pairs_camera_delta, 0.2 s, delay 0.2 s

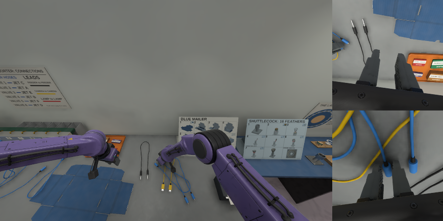R -34 358 791, -26 56 79, -72 43 -54, 20. L -262 257 557, 3 68 74, -99 -10 13, 29. Base. Head 0 38. Camera 787, 0 -79 -62

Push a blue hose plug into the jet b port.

R: position x=+0 y=+1 z=+1 rotation rx=+0.1 ry=+0.0 rz=+0.0 grip=-20 | L: position x=+0 y=+0 z=+0 | base forward=+0 left=+0 turn_left=+0.0 | head pan=-0.1 tilt=+0.0
